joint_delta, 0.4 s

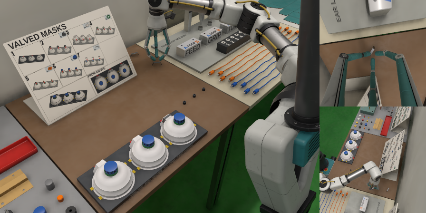R joints 110 35 -84 78 92 -100 -98, 757 -237 43, -1 0 -100, -78 63 0, 16, tips 0 -14 199, 13 7 200, -12 7 200. Torso joints 160. Base. Camera -16 516 719, 53 -53 -67, -71 -71 0

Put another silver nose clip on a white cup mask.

R498500498498494505497499i500500500m500500500 B500500500
